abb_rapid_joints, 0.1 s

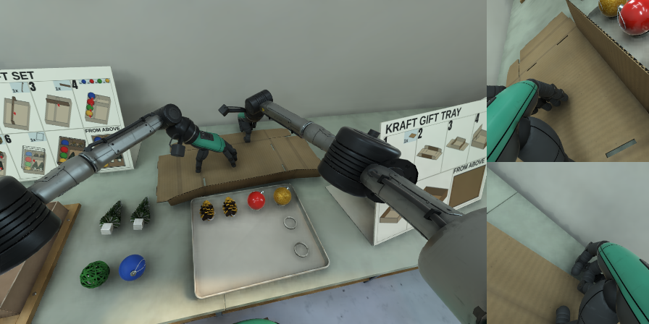R joints 76 14 -66 33 -129 50 -158, 733 -184 -2, -4 0 -100, 100 -1 -4, 28, tips 16 17 106, 16 77 107, 6 44 75, -10 40 66, -21 39 60. L joints 76 9 -74 51 98 -61 -59, 581 -54 15, 2 -3 -100, -3 100 -3, 96, tips 15 11 123, 21 -103 125, 4 -104 125, -12 -104 122, -28 -101 104. Torso joints 231. Base. Head -14 38. Camera 139 -19 484, 67 -19 -71, -24 -97 3
T_ROB_R: MoveAbsJ [76.3,14.2,-66.3,33.5,-128.9,49.6,-157.5], vmax, fine, tool0;
T_ROB_R: g_MoveTo 28.0;
T_ROB_R: Set_thumb [15.7,17.4,106.4];
T_ROB_R: Set_index [16.1,76.8,107.4];
T_ROB_R: Set_middle [6.3,44.0,74.7];
T_ROB_R: Set_ring [-9.8,40.2,66.0];
T_ROB_R: Set_little [-21.3,39.2,59.8];
T_ROB_L: MoveAbsJ [75.9,9.4,-74.4,50.5,98.3,-61.1,-59.4], vmax, fine, tool0;
T_ROB_L: g_MoveTo 96.0;
T_ROB_L: Set_thumb [15.1,10.6,123.0];
T_ROB_L: Set_index [20.9,-103.4,124.7];
T_ROB_L: Set_middle [4.0,-104.3,125.4];
T_ROB_L: Set_ring [-12.4,-104.4,121.7];
T_ROB_L: Set_little [-27.6,-101.2,104.0];
Set_torso [231.1];
Set_base [0.0,0.0,0.0];
Set_head [-13.9,38.0];

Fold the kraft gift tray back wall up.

T_ROB_R: MoveAbsJ [76.5,13.3,-66.0,31.4,-128.3,49.0,-158.7], vmax, fine, tool0;
T_ROB_R: g_MoveTo 28.5;
T_ROB_R: Set_thumb [15.8,16.5,106.2];
T_ROB_R: Set_index [16.0,76.9,106.9];
T_ROB_R: Set_middle [6.3,44.0,74.8];
T_ROB_R: Set_ring [-10.2,40.2,65.9];
T_ROB_R: Set_little [-21.0,39.2,60.2];
T_ROB_L: MoveAbsJ [74.9,7.4,-74.7,46.5,98.5,-60.9,-61.6], vmax, fine, tool0;
T_ROB_L: g_MoveTo 95.8;
T_ROB_L: Set_thumb [13.1,5.6,124.0];
T_ROB_L: Set_index [21.2,-104.3,124.5];
T_ROB_L: Set_middle [1.4,-108.7,126.2];
T_ROB_L: Set_ring [-12.3,-103.7,121.6];
T_ROB_L: Set_little [-27.9,-102.8,103.7];
Set_torso [230.0];
